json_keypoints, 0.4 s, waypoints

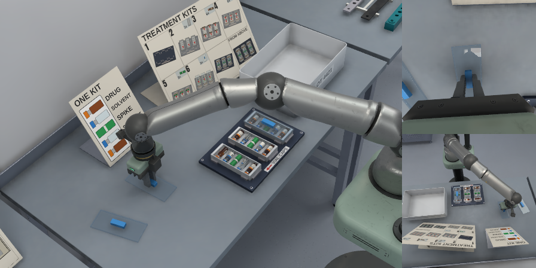R 614 418 21, 0 0 -100, 9 -100 0, 15. Camera -238 1083 1312, 48 -50 -72, -77 -64 -6
{"arm": {"points": [614.4, 418.9, 140.8, 612.9, 435.7, 20.7, 615.9, 401.1, 20.9]}}

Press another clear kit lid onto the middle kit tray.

{"arm": {"points": [597.6, 388.4, 173.1, 596.8, 398.0, 53.0, 598.5, 378.0, 53.1]}}
